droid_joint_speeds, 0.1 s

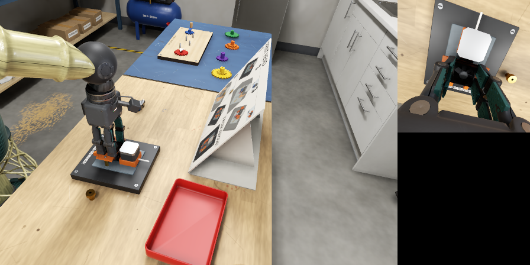R joints 134 11 59 101 132 68 57, 637 126 77, 0 0 -100, 22 -98 0, 39. Torso joints 423. Camera 1025 -255 573, -26 71 -65, 91 41 8

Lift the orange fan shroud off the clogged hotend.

[0.01, 0.01, 0.01, -0.01, 0.01, 0.03, -0.01, 0.70, 0.000]
